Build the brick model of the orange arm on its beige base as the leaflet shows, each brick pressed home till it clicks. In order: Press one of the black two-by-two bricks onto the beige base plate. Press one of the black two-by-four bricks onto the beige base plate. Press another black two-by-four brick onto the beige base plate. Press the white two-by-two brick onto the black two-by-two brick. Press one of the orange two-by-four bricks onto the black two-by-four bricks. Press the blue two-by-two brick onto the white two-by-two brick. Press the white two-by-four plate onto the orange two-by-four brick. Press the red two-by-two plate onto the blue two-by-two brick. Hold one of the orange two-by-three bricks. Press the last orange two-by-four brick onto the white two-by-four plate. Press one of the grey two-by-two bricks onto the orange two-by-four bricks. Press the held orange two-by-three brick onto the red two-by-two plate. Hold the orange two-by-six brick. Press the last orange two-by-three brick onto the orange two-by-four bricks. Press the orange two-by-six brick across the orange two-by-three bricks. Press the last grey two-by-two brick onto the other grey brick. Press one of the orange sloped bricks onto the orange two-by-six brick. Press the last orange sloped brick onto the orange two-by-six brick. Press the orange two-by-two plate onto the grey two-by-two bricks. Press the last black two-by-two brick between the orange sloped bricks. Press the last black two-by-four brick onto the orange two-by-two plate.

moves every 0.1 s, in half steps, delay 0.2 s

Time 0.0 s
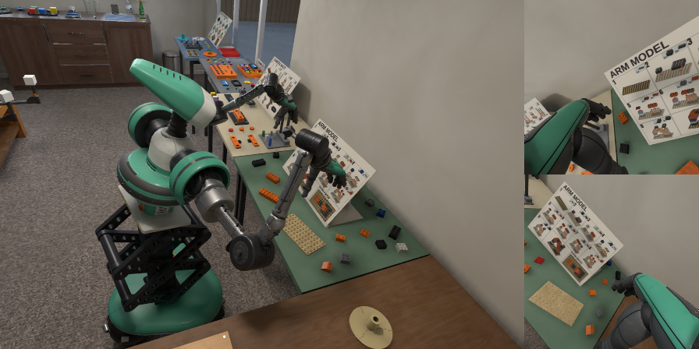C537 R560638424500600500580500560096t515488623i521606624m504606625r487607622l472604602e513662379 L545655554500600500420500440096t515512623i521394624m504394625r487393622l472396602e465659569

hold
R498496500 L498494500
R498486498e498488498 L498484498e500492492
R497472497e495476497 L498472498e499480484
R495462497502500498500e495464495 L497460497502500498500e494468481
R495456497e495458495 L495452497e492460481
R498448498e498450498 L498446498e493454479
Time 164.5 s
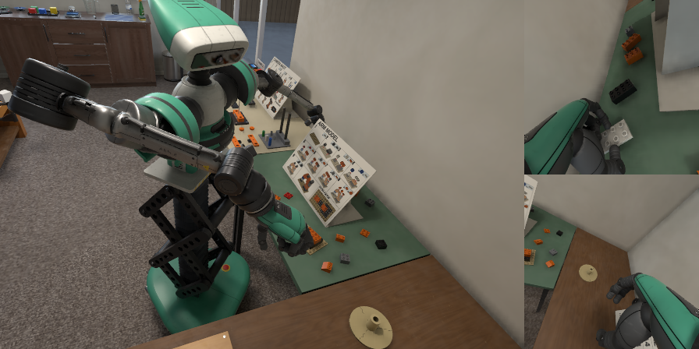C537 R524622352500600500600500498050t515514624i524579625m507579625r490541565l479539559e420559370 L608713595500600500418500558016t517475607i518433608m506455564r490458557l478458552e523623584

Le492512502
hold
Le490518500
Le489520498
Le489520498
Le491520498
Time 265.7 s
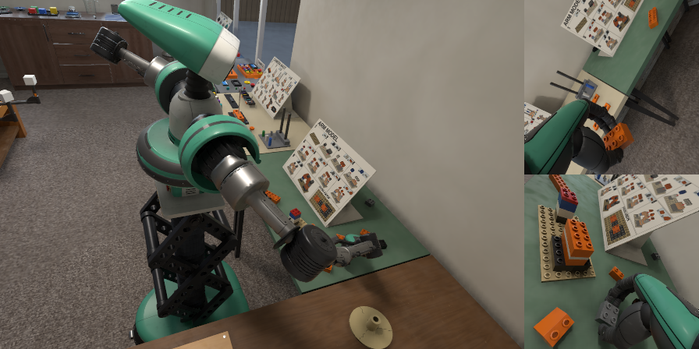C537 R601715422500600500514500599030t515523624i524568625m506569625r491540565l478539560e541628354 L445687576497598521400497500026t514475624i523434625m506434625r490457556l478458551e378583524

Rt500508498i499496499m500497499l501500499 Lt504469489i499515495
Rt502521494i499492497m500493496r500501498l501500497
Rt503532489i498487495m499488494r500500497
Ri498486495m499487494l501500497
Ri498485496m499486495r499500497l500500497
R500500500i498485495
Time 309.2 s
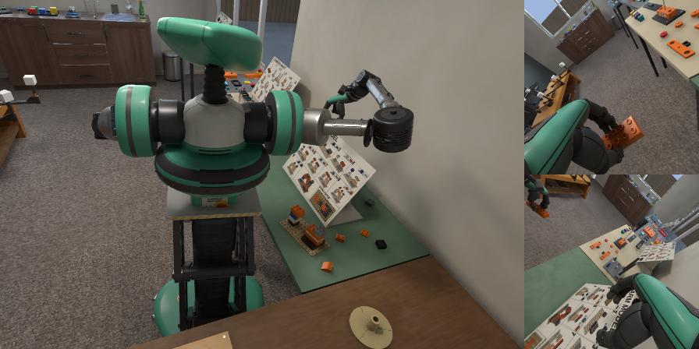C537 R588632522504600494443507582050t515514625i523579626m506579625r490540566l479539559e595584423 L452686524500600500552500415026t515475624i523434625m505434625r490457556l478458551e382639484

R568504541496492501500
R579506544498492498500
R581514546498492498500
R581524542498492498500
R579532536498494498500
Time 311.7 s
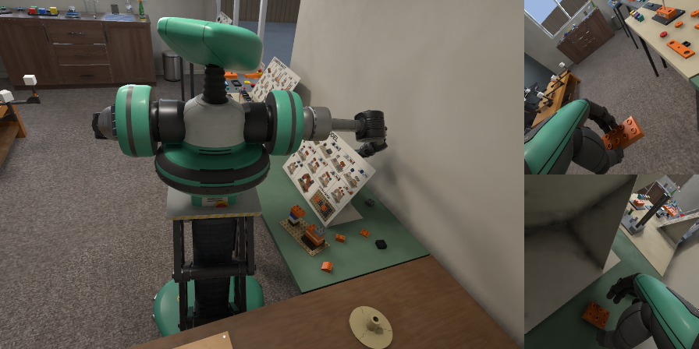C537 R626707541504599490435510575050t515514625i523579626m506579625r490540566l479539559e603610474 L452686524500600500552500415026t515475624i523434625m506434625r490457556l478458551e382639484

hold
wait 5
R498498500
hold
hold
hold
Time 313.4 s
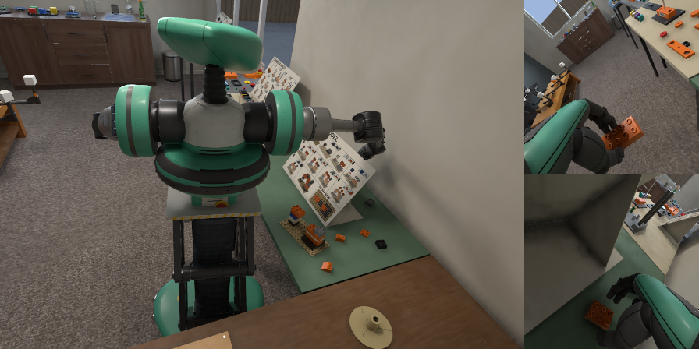C537 R626710542504599490435510575050t515514625i523579626m506579625r490540566l479539559e602612476 L452686524500600500552500415026t515475624i523434625m505435625r490457556l478458551e382639484

R502512500
R502512502
R502510502
R500510500
R500510500
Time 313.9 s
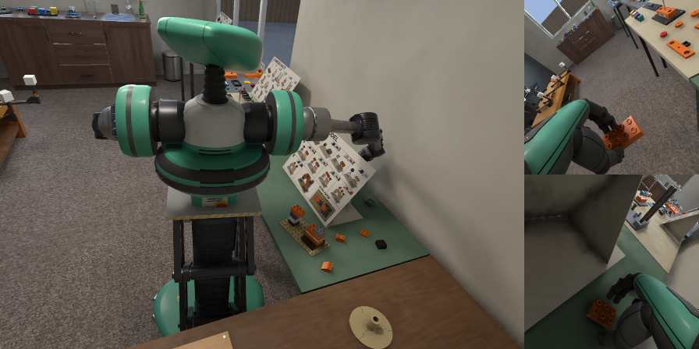C537 R627713542504599490435510575050t515514625i523579626m506579625r490540566l479539559e601614478 L452686524500600500552500415026t515475624i523434625m505435625r490457556l478458551e382639484

R500508500
R500504500
hold
Lt501471490i499514495m501516493
hold
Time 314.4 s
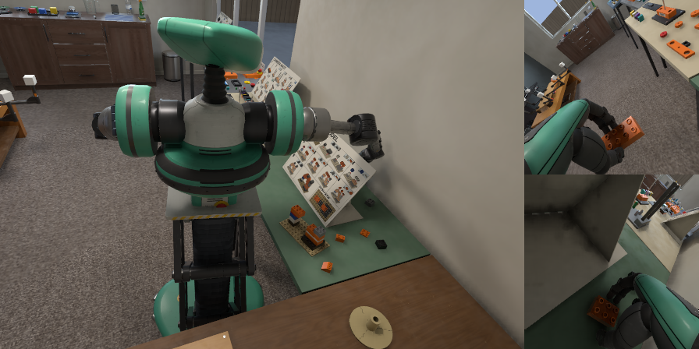C537 R627715542504599490435510575050t515514625i523579626m506579625r490540566l479539559e600616479 L452686524500600500552500415026t515475624i523434625m505435625r490457556l478458551e382639484

hold
Rt500505500i500495500m500495500
hold
Rt500505500i500494500m500495500
Rt500505500i500493500m500495500
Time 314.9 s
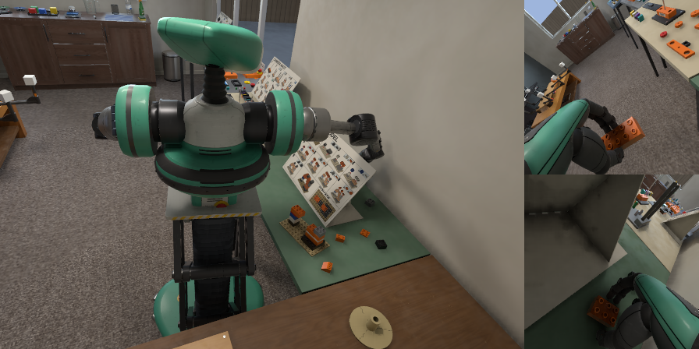C537 R627715542504599490435510575045t515516625i524577626m506577625r490540566l479539559e600616479 L452686524500600500552500415026t515475624i524435625m507435625r490457556l478458551e382639484

Rt500505500i500494500m500495500
Rt500505500i500493500m500495500
Rt500505500i500493500m500495500
Rt500501500i500498500m500495500
Ri500499499m500494499
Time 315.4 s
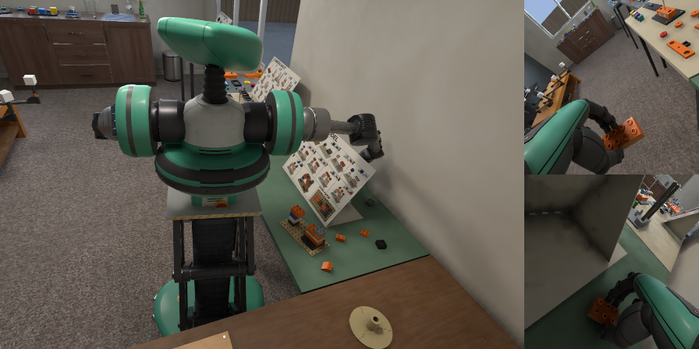C537 R627715542504599490435510575030t515523625i524568626m506569626r490540566l479539559e600616479 L452686524500600500552500415026t515475624i524435625m507435625r490457556l478458551e382639484

Rt501514497i499492498m500495498r500500499
Rt502527492i498486496m500491496r500500497l500500498 Lt503470489i498513496
Rt503536487i498482494m499487494
Rt504533488r500500497l501500497
R500496498m499485494r500500497
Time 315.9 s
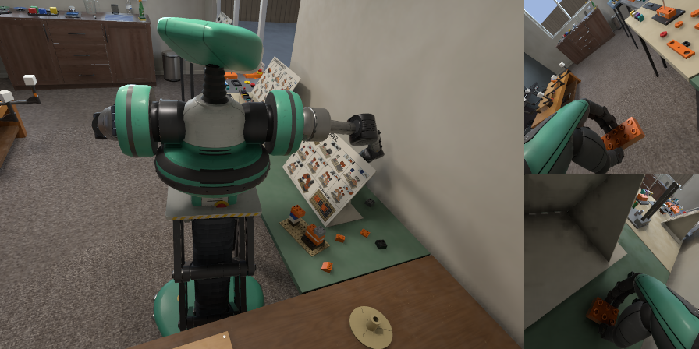C537 R627715542504599490435510575026t514525625i524565626m507566625r490540564l479539558e600616479 L452686524500600500552500415026t515475624i524435625m507435625r490457556l478458551e382639484

R500488498i497482494r500500497l501501497
R502476500r500500497
R502462502
R504448501r500501497l500500498
R506436499
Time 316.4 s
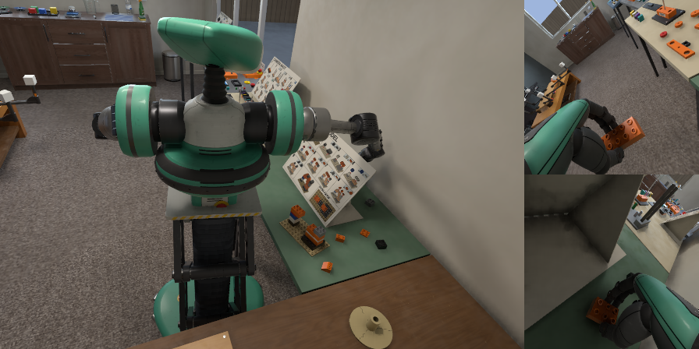C537 R627710542504599490435510575026t514525624i524565626m506566625r490540559l479540554e602613477 L452686524500600500552500415026t515475624i524435625m507435625r490457556l478458551e382639484

R508424498
R508412500r499501499l500501499
R504406499
R500406500
R498406500498500502500r500501499l500501499
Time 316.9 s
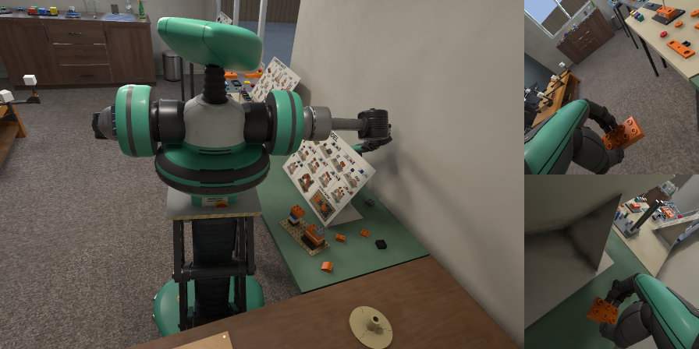C537 R629689542505599490435510575026t514525624i524565626m506566625r490541557l479540552e604603467 L452686524500600500552500415026t515475624i524435625m507435625r490457556l478458551e382639484

R498404502
R497404503
R496402501
R491404498e498472480 Lt504470489
R484410491
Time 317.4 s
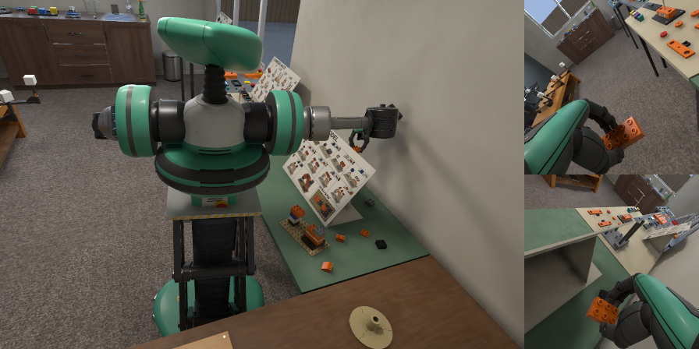C537 R628663542504599490435510575025t514525624i524565626m506566625r490542556l478541551e605597460 L452686524500600500552500415026t515475624i524435625m507435625r490457556l478458551e382639484

R472416484
R462420475
R448430468
R435444465500502500500
R425458465500504502500
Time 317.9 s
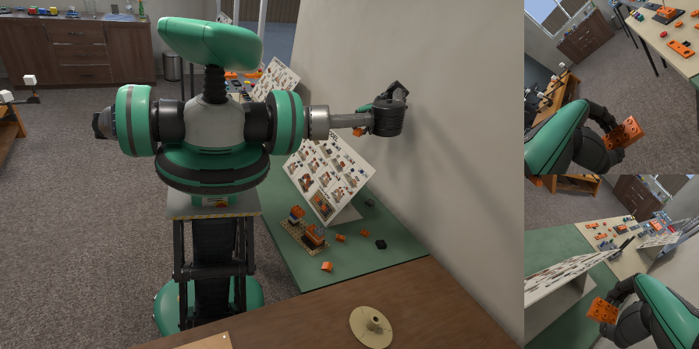C537 R620641537504599490435511575025t514525624i524565626m506566625r490542556l478541551e603588449 L452686524500600500552500415026t516475624i524434625m507435625r490457556l478458551e382639484

R418468469500506502500
R412476470500506502500
R410484470501506504500
R415490473501508504500t505532488m499485493r500501500
R426494479500508502500
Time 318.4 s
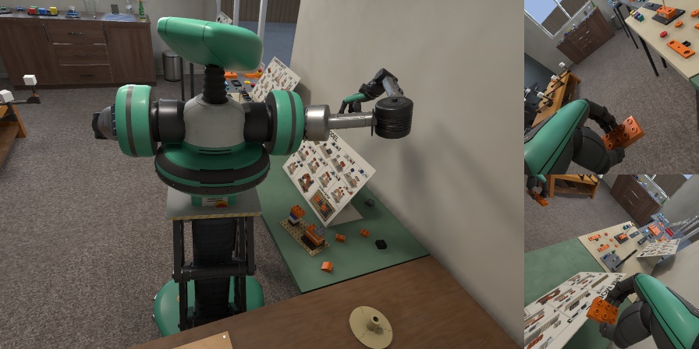C537 R600633529504599490438510578025t514525624i524565626m506566625r490542556l478541551e599581434 L452686524500600500552500415026t516475624i524434625m507435625r490457556l478458551e382639484

R441496484500506502500
R455498489
R472500494500502502500e492490490
R487500497
hold
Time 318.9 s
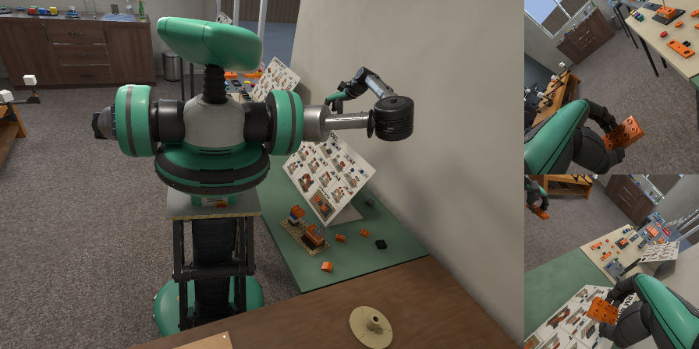C537 R583631525502600491442509581025t515525624i524565626m506566625r490543556l478541551e595578427 L452686524500600500552500415026t516475624i524434625m507435625r490457556l478458551e382639484

hold
hold
B500500499
Lt502470490i499513496 B500501494
B500502485
B500503477
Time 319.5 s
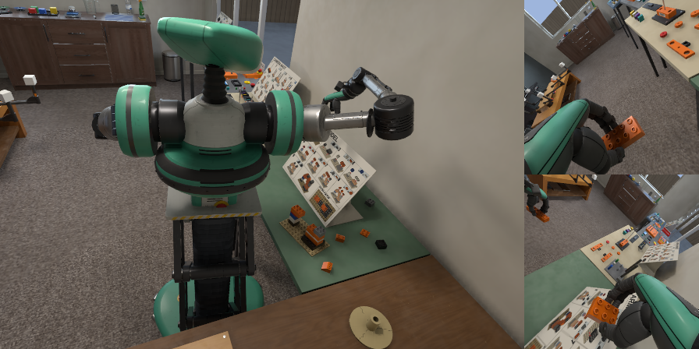C537 R582632524502600491443509582025t515525624i524565626m506566625r490543556l478541551e595578426 L452686524500600500552500415026t516475624i524434625m507435625r490457556l478458551e382639485

B500503470
B500504462
B500505455
B500506449
B500506442
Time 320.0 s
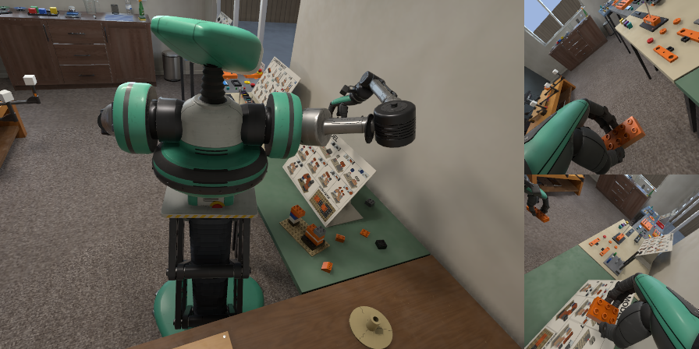C537 R589632512501600491452509587025t515525624i524565626m506566625r490543556l478541551e590578412 L460686527500600500542500409026t516475624i525435625m507435625r490457556l478458551e387639496

B500507436
B500508432
B500508428
B501508424
B501509421
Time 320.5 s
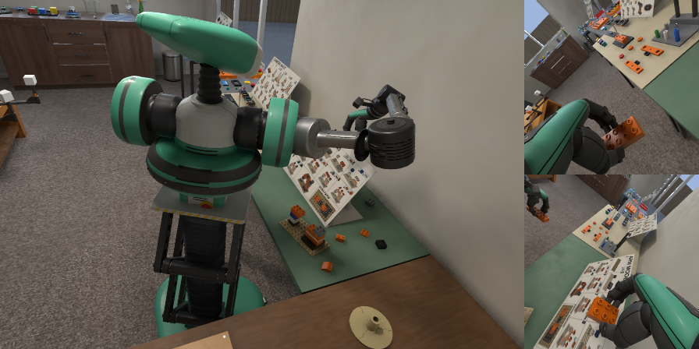C537 R599632484498600491474509596025t515525624i524565626m506566625r490543556l478541551e576578385 L477686528499600500520500402026t516475624i525435625m507435625r490457556l478458551e400639516

B500509418
B500509417
B501510416
B500510416
B500509417
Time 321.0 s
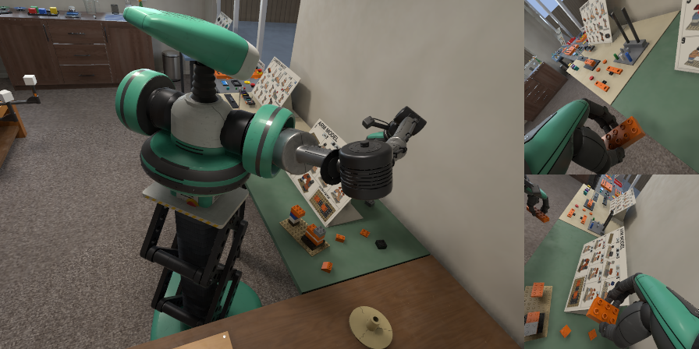C537 R602632445496600492504509600025t515525624i524565626m506566625r490543556l478541551e550578358 L499686524499600500490500401026t516475624i525435625m507435625r490457556l478458551e422639537

B501509419
B501509422
B500508425
B500508428
B500508433
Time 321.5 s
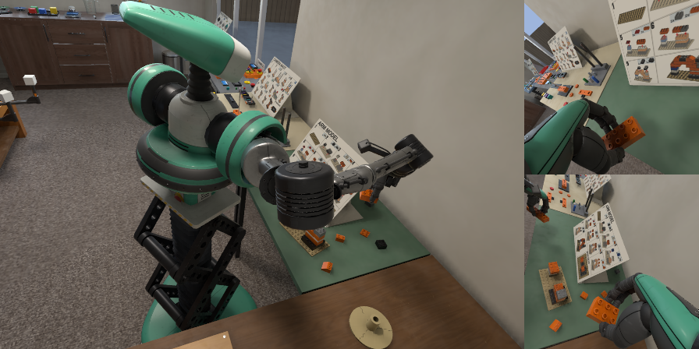C537 R592632404493600493536509593025t515525624i524565626m506566625r490543556l478541551e518578340 L520686513499600500458500409026t516475624i525435625m507435625r490457556l478458551e449639549

B500507438
B500506444
B500505450
B500505457
B500504464
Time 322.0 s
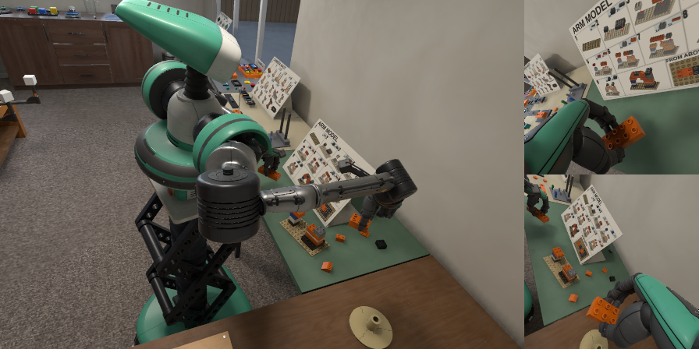C537 R577631379492600495556509582025t515525624i524565626m506566625r490543556l478541551e491578333 L532686501499600500438500421026t516475624i525435625m507435625r490457556l478458551e470639552

B500503471
B500502479
B500502487
hold
hold
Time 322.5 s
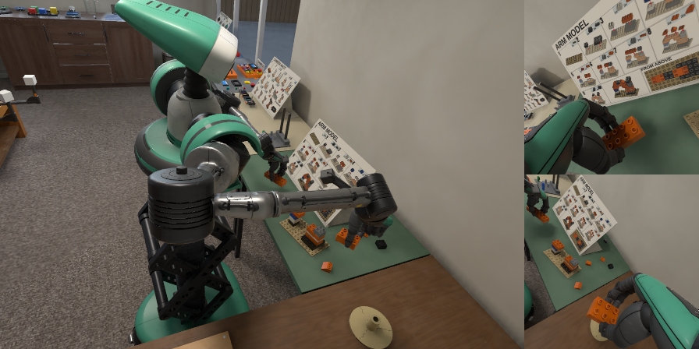C537 R569631370492600496564509576025t515525624i524565626m506566625r490543556l478541551e479578332 L536686495499600500431500427026t516475624i525435625m507435625r490457556l478458551e480639552

hold
hold
R498506511
R499516525500502500500t503532488m500486494
R499524541500506500500
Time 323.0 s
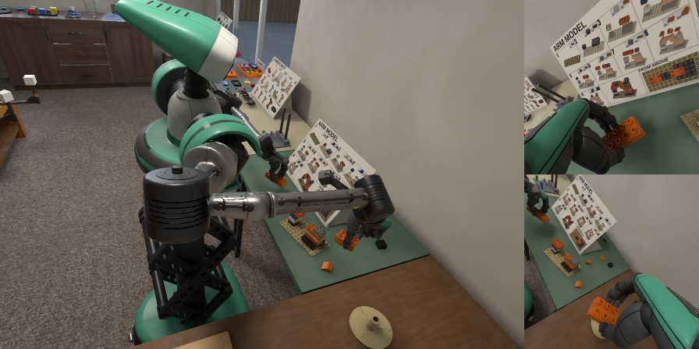C537 R569632370492600496564509576025t515525624i524565626m506566625r490543556l478541551e479578332 L536686495499600500431500428026t516475624i525435625m507435625r490457556l478458551e480639552

R499530553500506500500
R498538566502508500500
R498544578502508500500
R500548586502508500500
R502550587502510500500
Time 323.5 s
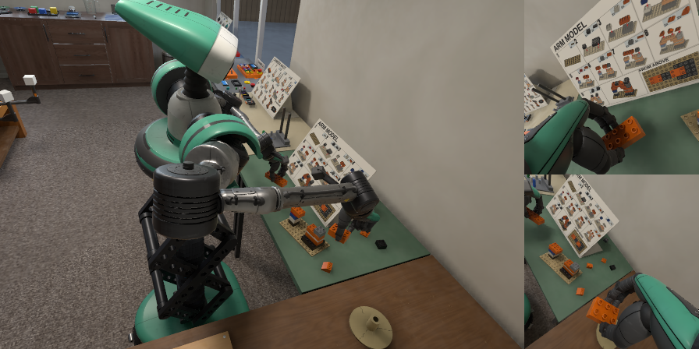C537 R569641386491600497569509572025t515525624i524565626m507566625r490543556l478541551e484575333 L536686495500600500431500428026t516475624i525435625m507435625r490457556l478458551e480639552

R502550585502510500500e568476514
R499548582502508500500
R499548580502508498500
R501548582502510498500
R500550584502510500500
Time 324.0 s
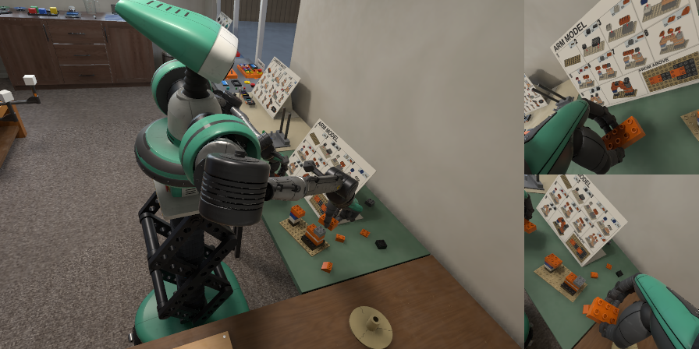C537 R569655408490600498574508566025t515525624i524565626m507566625r490543556l478541551e503570336 L536686495500600500431500428026t516475624i525435625m507435625r490457556l478458551e480639552

R500550584502508500500
R503552579502508498500
R505554572502508498500
R508558566502508498500
R509562560502506498500e522684536
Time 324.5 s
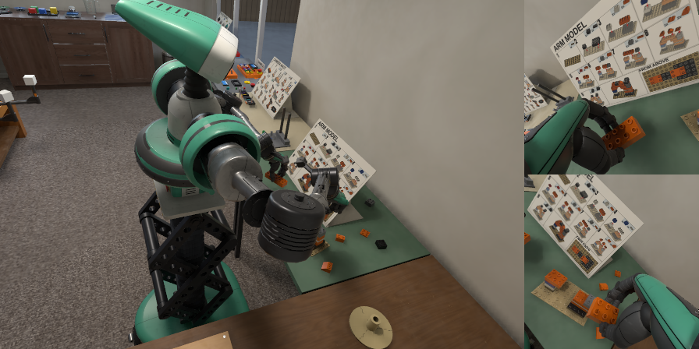C537 R569669430490599500579508561025t515525624i524565626m507566625r490543556l478541551e526600337 L536686495499600500431500428026t516475624i525435625m507435625r490457556l478458551e480639552

R505562550500504498500
R504558540
R504556530
R502552520
R501542514t505532488i497481494
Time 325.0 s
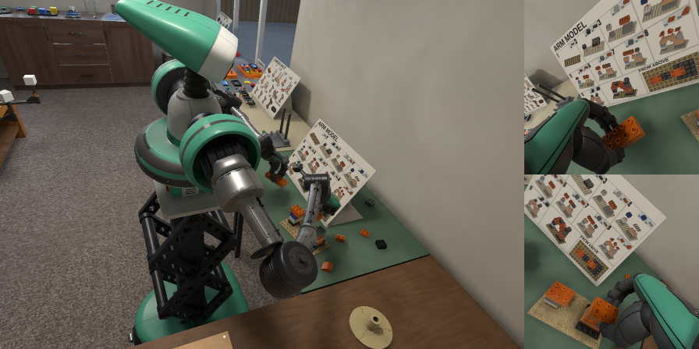C537 R571685443490600501581507558025t515525624i524565626m507566625r490543556l478541551e529634346 L536686495500600500431500428026t516475624i525435625m507435625r490457556l478458551e480639552

R500532508
R499522504
R500514500
R500506498
Lt503470489i498512496
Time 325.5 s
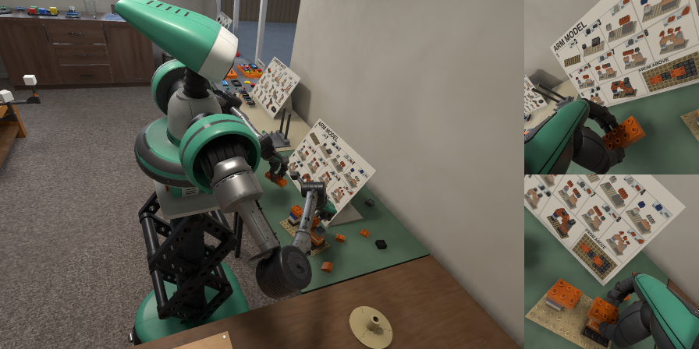C537 R571694445491600501581507558025t515525624i524565626m507566625r490543556l478541551e528639349 L536686495499600500431500428026t516475624i525435625m507435625r490457556l478458551e480639552

R500500500
hold
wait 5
R500500498
hold
hold
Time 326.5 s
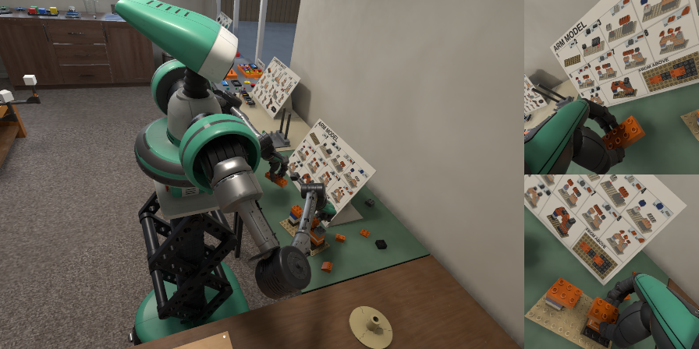C537 R571694444491600501581507558025t515525624i524565626m507566625r490543556l478541551e528639348 L536686495499600500431500428025t516475624i525434625m507435625r490457556l478458551e480639552

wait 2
R502502498502502500500
R503504495
R505506493502502500500
R505504495502502500500
R503504497
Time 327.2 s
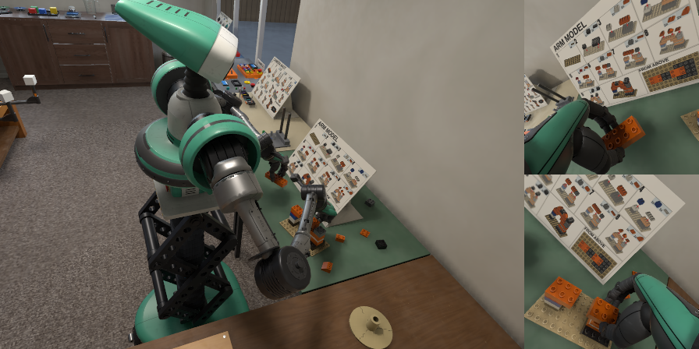C537 R572695443491600502582506557025t515525624i524565626m507566625r490543556l478541551e527638348 L536686495499600500431500428025t516475624i525434625m507435625r490457556l478458551e480639552

hold
R500504500
R500504500
R498504500
R498502500
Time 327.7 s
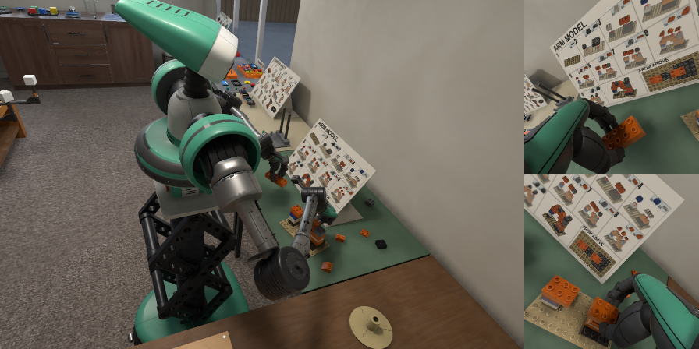C537 R572696443491600503582506557025t515525624i524565626m507566625r490543556l478541551e527638347 L536686495499600500431500428025t516475624i525434625m507435625r490457556l478458551e480639552

R500502500
R500504498
hold
R500504500
hold
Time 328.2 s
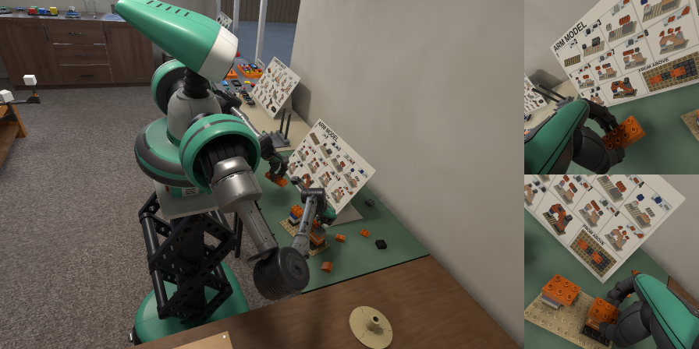C537 R572697443491600503582506557025t515525624i524565626m507566625r490543556l478541551e527639347 L536686495500600500431500428025t516475624i525434625m507435625r490457556l478458551e480639552

R500506500
hold
R500508500
R498510500
R498510498
R498512498
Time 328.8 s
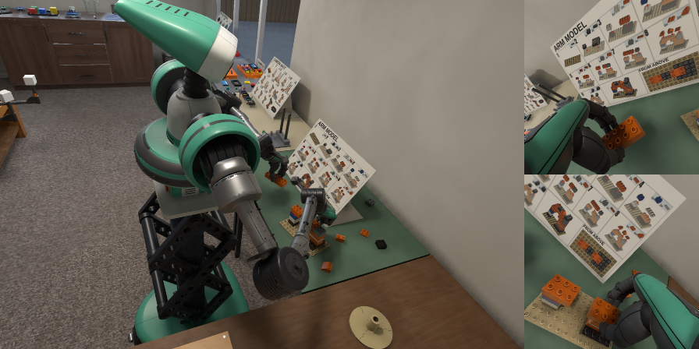C537 R572697443491600503582505557025t515525624i524565626m507566625r490543556l478541551e527639348 L536686495500600500431500428025t516475624i525434625m507435625r490457556l478458551e480639552

hold
R498512498
R498512498
R498514498
R498514500
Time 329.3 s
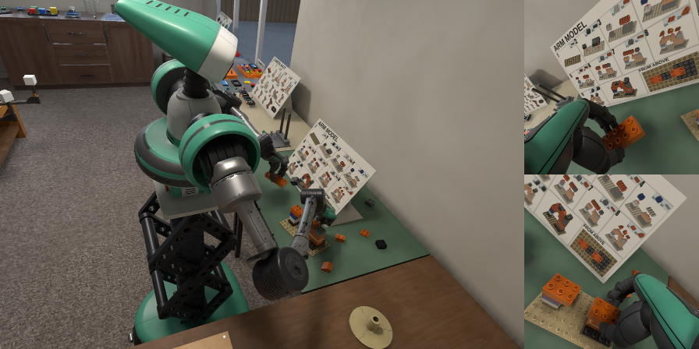C537 R572698443492600503582505557025t515525624i524565626m507566625r490543556l478541551e527639348 L536686495500600500431500428025t516475624i525434625m507435625r490457556l478458551e480639552

R498516500
hold
R498518500
hold
R498520500t503533488i497483494m498487495
R498522500
R498522498
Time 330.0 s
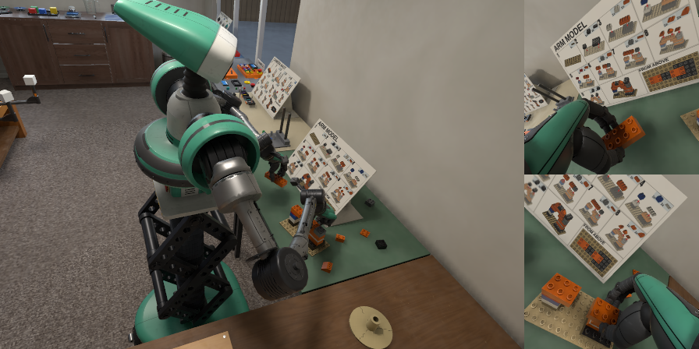C537 R572698443492600503582505557025t515524624i523564626m507565624r490543556l478541551e527640348 L536686495500600500431500428025t516475624i525434625m507435625r490457556l478458551e480639552

R498524498
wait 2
R497516497
R497512497
R499506496
R499500496
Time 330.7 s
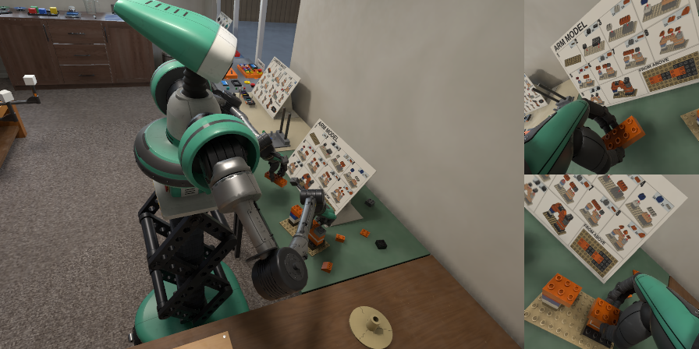C537 R572698444491600503582505557025t514524624i523564626m506565624r490543556l478541551e527640348 L536686495500600500431500428025t516475624i525434625m507435625r490457556l478458551e480639552

hold
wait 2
Rt502518496i499491498m500493498
Rt501500500i500499500m500499500
Rt500499500i500501500m500501500
Rt500499500i500502500m500502500
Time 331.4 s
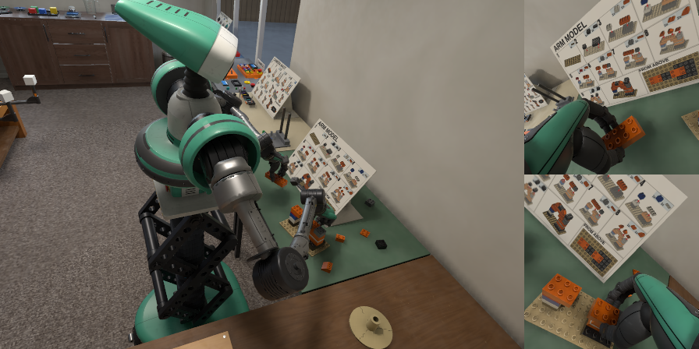C537 R572698443491600503582505557027t514523625i523565626m506566625r490543556l478541551e527639348 L536686495500600500431500428025t516475624i525434625m507435625r490457556l478458551e480639552

Rt500499500i500502500m500502500
Rt500498500i500502500m500502500
Rt500494499i500509499m500508500r500498503l500500502
Rt501492499i500512499m500512500r500497504l500499503
Rt501494500m500509501r500498506l501498506
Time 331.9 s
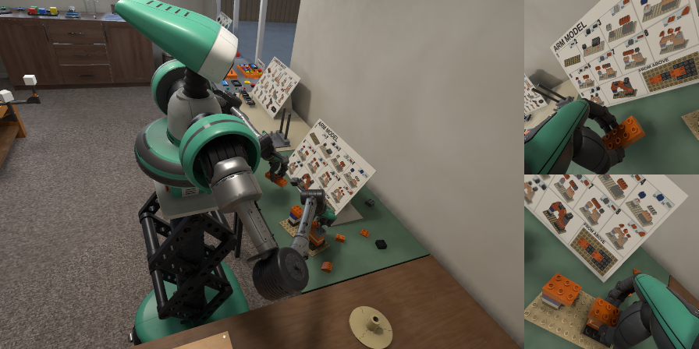C537 R572698443491600503582506557039t514518624i523572626m506573625r490542558l478541552e527639348 L536686495499600500431500428025t516475624i525434625m507435625r490457556l478458551e480639552

Ri501505500m500504500r500500504
Ri501501500r500500503l500500503
Rt500501500r500500502l500500502
R500498500r500500502l500500502
R500496500r500500502
R500496500r500500502
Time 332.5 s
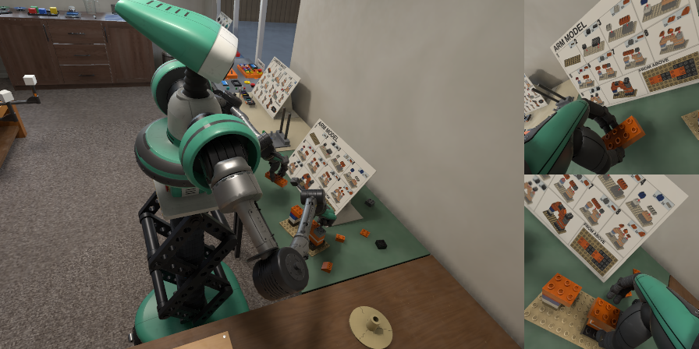C537 R572698443491600503582506557050t515514624i524579625m506579625r490540564l479540558e527639348 L536686495499600500431500428025t516475624i525434625m507435625r490457556l478458551e480639552

R500494500
R500492500
R498490500
R498490500
R500490500
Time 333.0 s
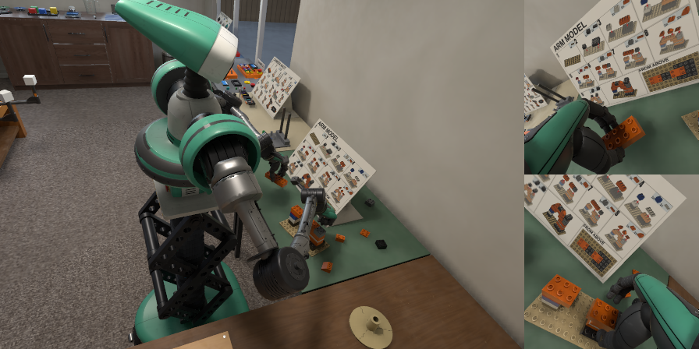C537 R572696443491600503582506557050t515514624i524579625m506579625r490540566l479540559e527639347 L536686495499600500431500428025t516475624i525434625m507435625r490457556l478458551e480639552

R502492498
hold
hold
hold
R498492500
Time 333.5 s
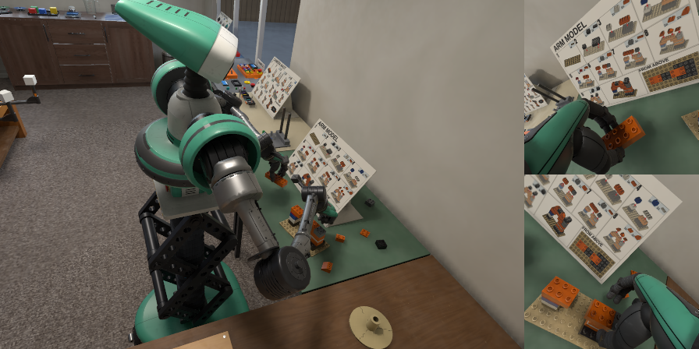C537 R572695443491600503582506557050t515514624i524579625m506579625r490540566l479540559e527638347 L536686495499600500431500428025t516475624i525434625m507435625r490457556l478458551e480639552

R500482500
R507472492500498498500
R513464483497494497500
R522454471497488497500
R528446461495484497500
R536446449495480495500
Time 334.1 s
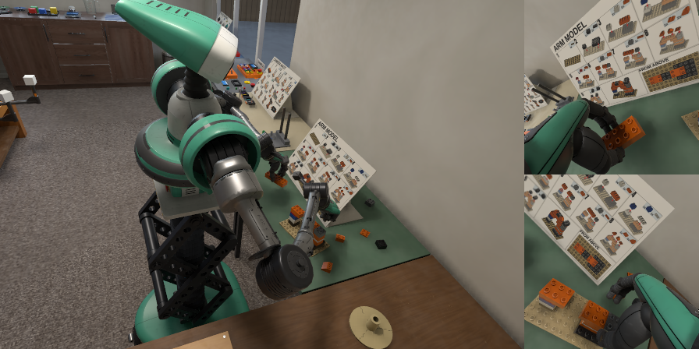C537 R574688440493600501580505560050t515514624i524579625m506579625r490540566l479540559e528630344 L536686495499600500431500428025t516475624i525434625m507435625r490457556l478458551e480639552

R540448440494478493500
R537452433496478493500
R530456428497480495500
R521456426497482495500e472364492
R516456423497486495500
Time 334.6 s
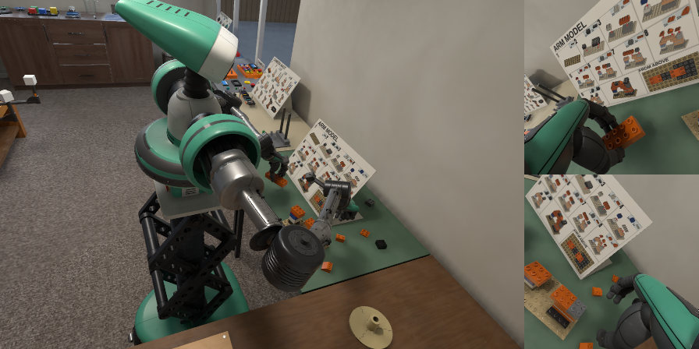C537 R583674425499600496568504574050t515514624i524579625m506579625r490540566l479540559e526600337 L536686495499600500431500428025t516475624i525434625m507435625r490457556l478458551e480639552

R511452416497488497500
R505452411497490497500
R503452409499492496500
R499454410498490498500
R500456412498490498500
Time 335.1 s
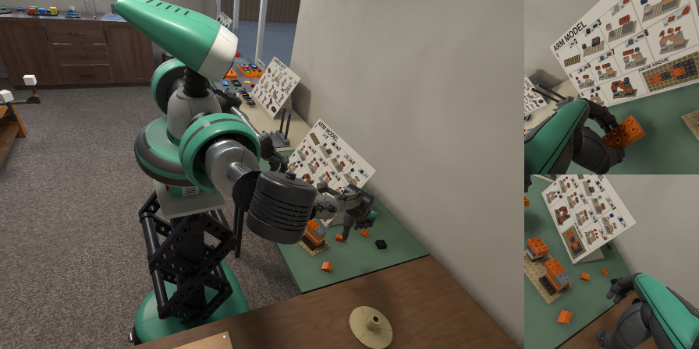C537 R587660400505600494558502581050t515514624i524579625m506579625r490540566l479540559e511576336 L536686495499600500431500428025t516475624i525434625m507435625r490457556l478458551e480639552

R500458414498490498500
R500458416498488498500
R503456420498488498500
R508456421498490498500
R508456425498490498500
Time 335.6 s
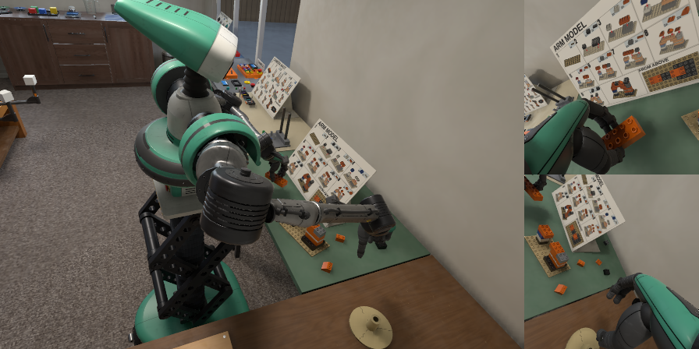C537 R588648376509599493550501587050t515514624i524579625m506579625r490540566l479540559e497577332 L536686495499600500431500428025t516475624i525434625m507435625r490457556l478458551e480639552

R504460434498490498500
R498468443498492498500
R499474455
R499480467500498500500
R501490484500498500500
